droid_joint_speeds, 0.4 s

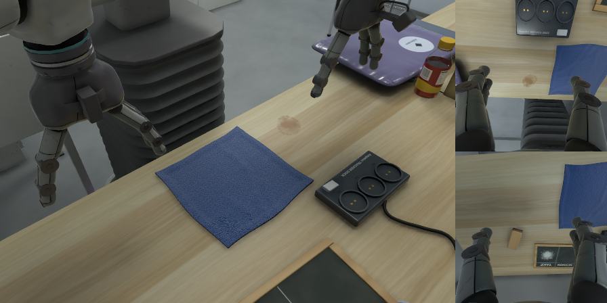R joints -22 139 8 113 -55 50 117, 463 -307 198, 0 0 -100, 0 100 0, 126, tips 0 -75 146, 12 74 147, -12 74 147. L joints 81 38 -71 97 -103 99 -35, 517 124 190, 0 0 -100, 0 -100 0, 126, tips 0 75 145, 12 -74 147, -12 -74 147. Torso joints 234. Camera 808 -378 517, -57 45 -69, 63 77 -2

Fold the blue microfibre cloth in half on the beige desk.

[0.27, 0.26, -0.28, 0.15, 0.31, -0.22, -0.20, 0.00, 0.000, 0.000, 0.000, 0.000, 0.000, 0.000, 0.000, 0.000, 0.000, 0.05, 0.04, 0.07, 0.13, -0.01, 0.06, 0.07, 0.00, 0.000, 0.000, 0.000, 0.000, 0.000, 0.000, 0.000, 0.000, 0.000, -0.073]
